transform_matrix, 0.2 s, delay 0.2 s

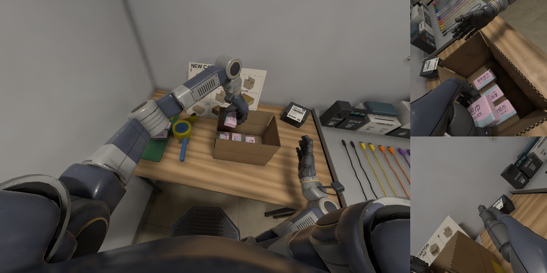R 408 -326 933, 73 68 0, 68 -73 0, 29, tips 55 104 75, 26 143 96, 5 153 102, -18 145 97, -40 123 85. L 516 -90 961, -1 30 -96, 9 95 29, 47, tips 15 -14 125, 22 -75 126, 4 -76 125, -13 -76 121, -27 -71 109. Base. Head 3 56. Camera 104 3 1435, 56 3 -83, 6 -100 0
right matrix: 0.001 0.684 0.730 0.408 -0.001 -0.730 0.684 -0.326 1.000 -0.001 0.000 0.933; gripper: 0.029; thumb: 0.055 0.104 0.075; index: 0.026 0.143 0.096; middle: 0.005 0.153 0.102; ring: -0.018 0.145 0.097; little: -0.040 0.123 0.085
left matrix: -0.996 0.089 -0.010 0.516 0.082 0.952 0.295 -0.090 0.036 0.293 -0.955 0.961; gripper: 0.047; thumb: 0.015 -0.014 0.125; index: 0.022 -0.075 0.126; middle: 0.004 -0.076 0.125; ring: -0.013 -0.076 0.121; little: -0.027 -0.071 0.109
base: 0.000 0.000 0.000
head: 0.060 0.978

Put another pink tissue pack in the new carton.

right matrix: -0.001 0.684 0.730 0.409 0.000 -0.730 0.684 -0.326 1.000 0.000 0.001 0.933; index: 0.027 0.144 0.097; ring: -0.017 0.145 0.098; little: -0.040 0.123 0.086
left matrix: -0.996 0.089 -0.009 0.516 0.083 0.952 0.294 -0.085 0.035 0.292 -0.956 0.868; gripper: 0.032; thumb: 0.016 -0.039 0.120; index: 0.021 -0.063 0.123; middle: 0.004 -0.067 0.124; ring: -0.012 -0.073 0.121; little: -0.027 -0.070 0.109
